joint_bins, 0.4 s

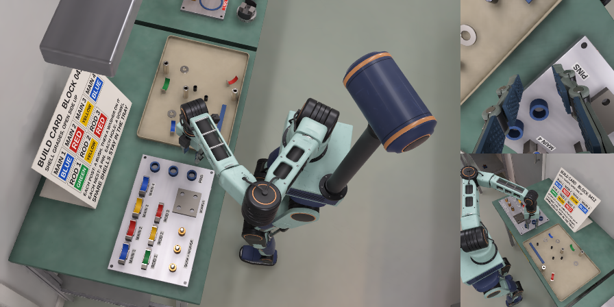R joints -76 76 -86 129 -98 -79 66, 385 81 81, -1 1 -100, -88 48 1, 45. Torso joints 430. Base. Camera 256 789 1641, 0 -43 -90, -97 -21 10

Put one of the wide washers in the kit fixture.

183 130 129 111 128 126 121 84 128 128 128 128
